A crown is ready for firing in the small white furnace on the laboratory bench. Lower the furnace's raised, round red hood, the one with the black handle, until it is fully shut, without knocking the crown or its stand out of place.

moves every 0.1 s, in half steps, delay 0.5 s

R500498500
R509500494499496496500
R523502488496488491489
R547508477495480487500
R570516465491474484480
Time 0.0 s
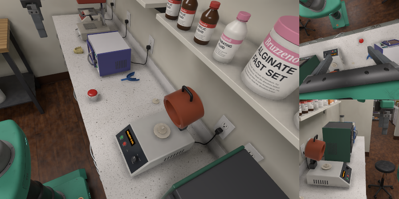C548 R418575386500600500454500589110e385515337

R585520455490470480500
R593522454491468478491
R596524455491468478500
R595526457489470478492
R596524461491470478500
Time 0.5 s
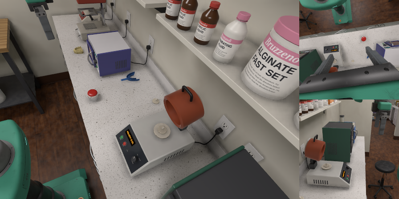C548 R427578381508600496443508582090e386516336

R599524462491470478491
R600522464491470478500
R601518468491468478491
R602518470491468478500
R601522472491470478492
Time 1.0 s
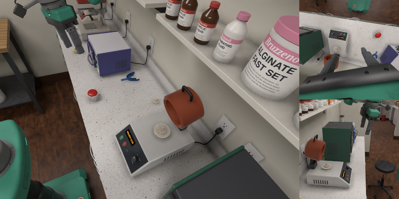C548 R449584371526596493427524564073e390518333

R602524476491470478500
R600524481491468478490
R600524486491468478500
R601522489491470478500
R602520491493470477500
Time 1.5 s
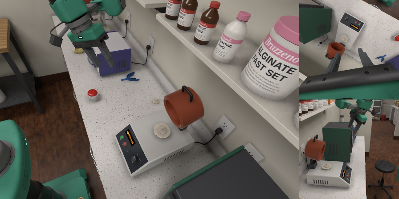C548 R476591362545589495418543538047e399522328

R605520494493468477500
R603522499493468477500
R603522504491468478500
R596522509491470478500
R589526512494470479500
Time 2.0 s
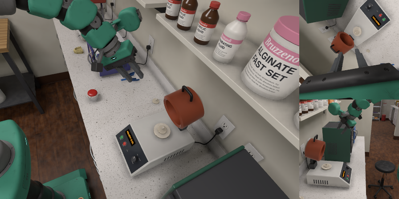C548 R503598358561579502421560511037e413528325

R575524515494472481500
R557516514495478483500
R537506511497484486500
R519500505
hold
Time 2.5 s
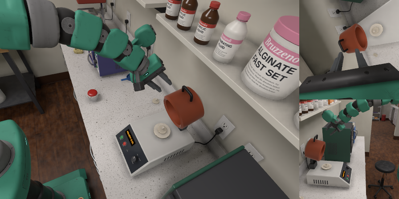C548 R530605359572568514434573484037e431538322

hold
hold
hold
hold
R497494499
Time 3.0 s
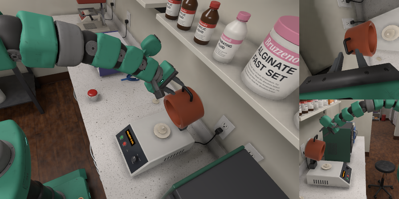C548 R541608362576561523445578472037e442545320

hold
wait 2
R513502506
R528508510
R540516514
R545520516499498498500
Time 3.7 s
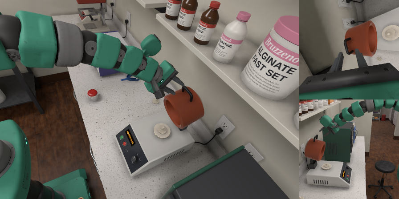C548 R541608362576561523445579472037e441545320

R543522515
R540520514
R530512510
R518510508
R509500505
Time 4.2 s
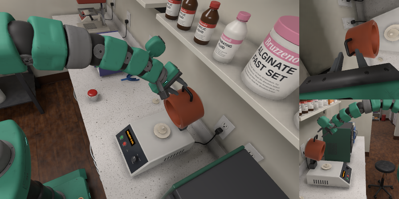C548 R546610363575562523444578472037e446549322

hold
hold
R499494498500500500463
hold
hold
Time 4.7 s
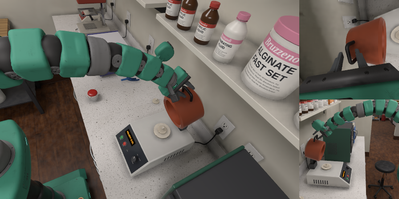C548 R555616367575562523445578472037e454556326

hold
hold
hold
hold
hold
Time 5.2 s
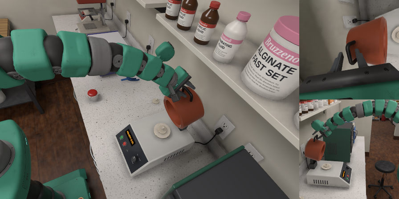C548 R556616367575561523445578471025e454556326

R489496494
R476500488
R452510472496500501500
R432520460495500504500
R419534455494500507500
R415544455492500507500
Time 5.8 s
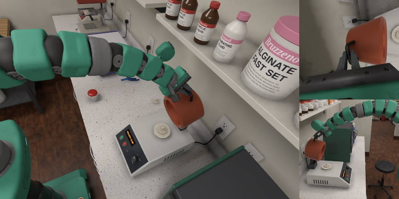C548 R556616367575562523444578472012e454556326

R419558455491502510500
R427570458491502510500
R434578460491502510500
R439586462491502510500
R448592467493502509500
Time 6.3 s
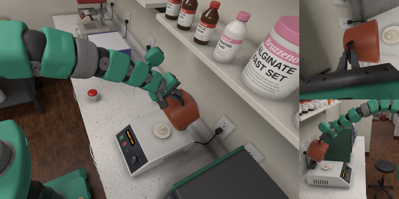C548 R544621361575562525445578472012e447551321

R456594472493504509500
R462592476493504509500
R468588479495502509500
R478580483497502508500e510558546
R486568486497504508500
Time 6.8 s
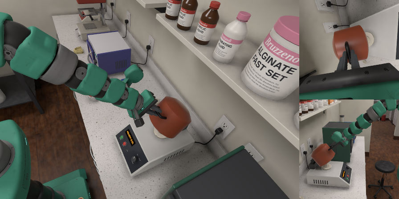C548 R525638351571567523440574469011e436551327

R494556490
R497546493
R498534494500502504500
R498522494
R499510496
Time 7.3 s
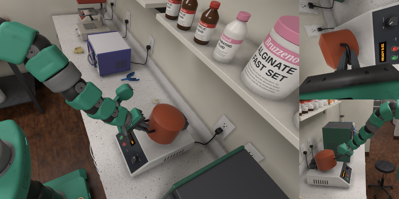C548 R515662346567572520436569466012e437568343

hold
hold
R499504496501502502523
hold
hold
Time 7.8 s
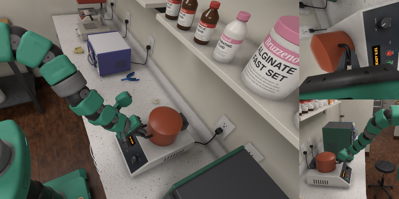C548 R515671346566573519435568465012e438574347

hold
R490488497
R479472496
R461452490500500500540
R448434484498502501540
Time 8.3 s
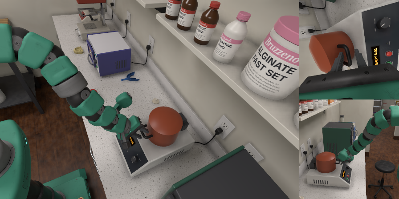C548 R515672345566573518435567465035e438575347

R441426483499502503540
R441420487500500500536
R450434488
R464452495499500503500
R481470497
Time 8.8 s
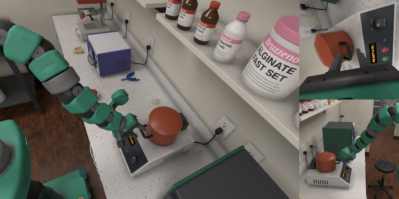C548 R509666344566573518434567466059e434570345

R493484499
R498494501
hold
hold
hold
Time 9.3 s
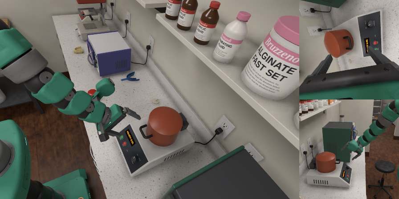C548 R496649341565573518434567466109e418553335

hold
hold
hold
hold
hold
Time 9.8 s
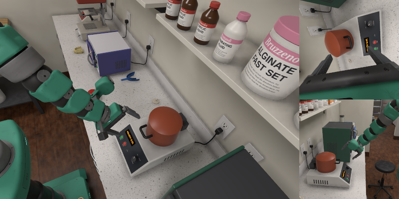C548 R496649341565574518434567466109e417551333

hold
hold
hold
hold
hold
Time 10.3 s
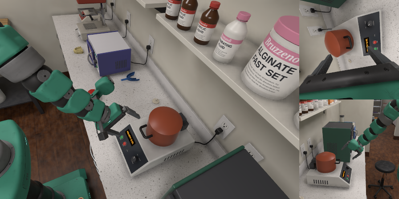C548 R496649341565574518434567466109e417551333

done
